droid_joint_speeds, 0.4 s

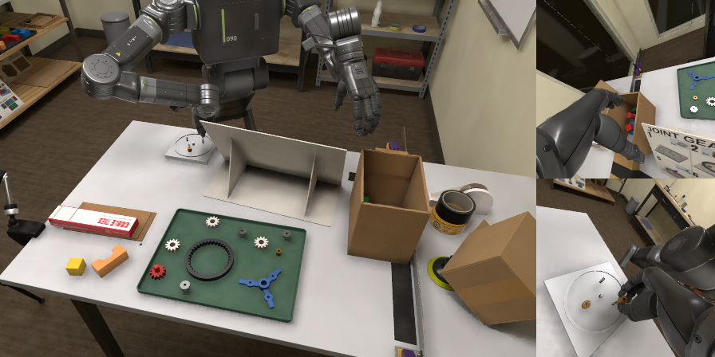R joints 74 51 -112 130 96 -75 -100, 156 -192 71, 0 0 -100, -100 8 0, 6, tips 15 38 124, 24 60 125, 6 57 125, -10 43 55, -22 42 50. L joints 72 4 -30 76 19 -103 29, 621 83 351, 0 0 -100, -100 0 0, 96, tips 15 12 123, 21 -106 124, 4 -106 125, -13 -107 122, -28 -104 102. Torso joints 305. Base. Camera 1276 -414 871, -68 29 -67, 38 92 2

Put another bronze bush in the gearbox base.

[-0.03, 0.01, -0.01, -0.01, -0.02, 0.03, -0.03, 1.00, 0.000, 0.000, 0.000, 0.000, 0.000, 0.000, 0.000, 0.000, 0.000, 0.000, 0.000, 0.000, 0.000, 0.000, 0.000, 0.00, 0.00, 0.00, 0.00, 0.00, 0.00, 0.00, 0.00, 0.000, 0.000, 0.000, 0.000, 0.000, 0.000, 0.000, 0.000, 0.000, 0.000, 0.000, 0.000, 0.000, 0.000, 0.000, 0.000, 0.000, 0.000, 0.000]
